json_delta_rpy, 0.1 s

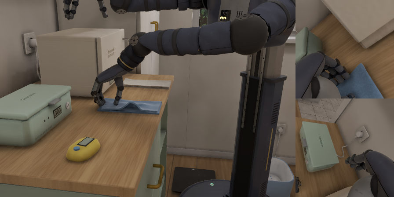R 583 -197 292, 0 0 -100, 100 0 0, 96, tips 15 -12 123, 21 106 124, 4 106 125, -13 107 122, -28 104 102. L 563 -115 19, 3 -2 -100, -74 68 -3, 28, tips 15 -25 124, 21 -68 125, 4 -68 125, -12 -69 121, -27 -71 109. Camera 968 681 329, -54 -77 -32, -82 58 0

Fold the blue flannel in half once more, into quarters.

{"left": {"grip": 0.25, "thumb": {"thumb_x": -0.3, "thumb_y": -4.3, "thumb_z": -0.1}, "index": {"index_x": 0.1, "index_y": 2.4, "index_z": -0.3}, "middle": {"middle_x": 0.0, "middle_y": 3.2, "middle_z": -0.1}, "ring": {"ring_x": 0.0, "ring_y": 2.4, "ring_z": 0.1}, "little": {"little_x": 0.0, "little_y": 3.3, "little_z": 0.0}}}
